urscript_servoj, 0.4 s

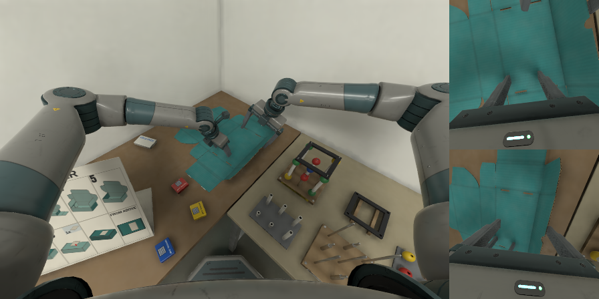R joints 88 40 -99 101 -99 64 -73, 658 -162 88, 20 21 -96, -66 -70 -29, 128. L joints 85 21 -107 98 -112 55 -140, 636 -11 18, 25 -25 -94, -72 -70 0, 74. Torso joints 751. Base. Head -2 50. Camera 131 -4 622, 64 -2 -77, -4 -100 0
servoj([1.5320, 0.7017, -1.7309, 1.7698, -1.7237, 1.1108, -1.2811]) # right
rq_move(0) # right
servoj([1.4822, 0.3619, -1.8732, 1.7150, -1.9533, 0.9643, -2.4400]) # left
rq_move(107) # left
set_torso([0.751])
set_base([0.000, 0.000, 0.0000])
set_head([-0.0355, 0.8718])

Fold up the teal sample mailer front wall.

servoj([1.5459, 0.6389, -1.7247, 1.6901, -1.6945, 1.1054, -1.3040]) # right
servoj([1.4754, 0.3563, -1.8795, 1.7085, -1.9482, 0.9604, -2.4551]) # left
rq_move(106) # left
set_torso([0.747])
set_base([0.000, 0.000, -0.0003])
